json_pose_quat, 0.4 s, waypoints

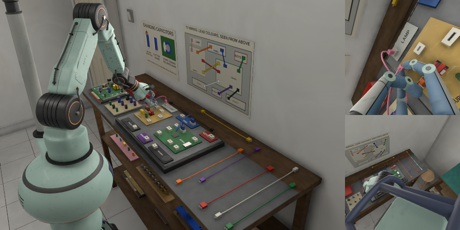R 490 283 73, 63 -5 -77, -77 -1 -63, 18, tips 0 28 99, 12 2 143, -11 2 143. Base. Camera -118 -954 758, 43 76 -49, 84 -53 -8
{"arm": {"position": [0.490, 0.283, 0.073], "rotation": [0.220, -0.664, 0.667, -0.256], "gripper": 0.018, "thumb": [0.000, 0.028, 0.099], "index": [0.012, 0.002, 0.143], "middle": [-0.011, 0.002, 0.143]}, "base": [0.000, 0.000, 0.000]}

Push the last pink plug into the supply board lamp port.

{"arm": {"position": [0.492, 0.285, 0.065], "gripper": 0.004, "index": [-0.002, 0.000, 0.137], "middle": [0.002, -0.001, 0.137]}}
